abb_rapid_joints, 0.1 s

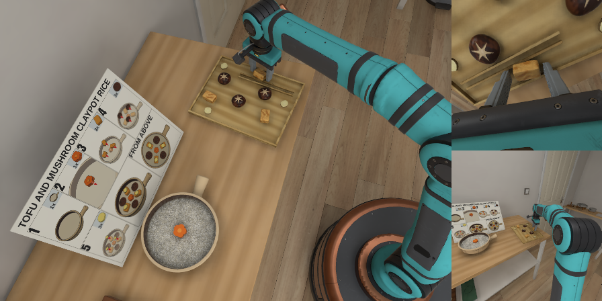R joints 37 14 90 0 76 79, 646 -449 30, 0 0 -100, 89 -45 0, 54. Camera 528 192 898, 17 -37 -91, -97 -25 -8
MoveAbsJ [37.5,14.3,89.6,-0.1,75.7,79.1], vmax, fine, tool0;
g_MoveTo 54.3;

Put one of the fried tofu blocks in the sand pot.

MoveAbsJ [37.4,14.4,90.0,-0.2,75.2,79.2], vmax, fine, tool0;
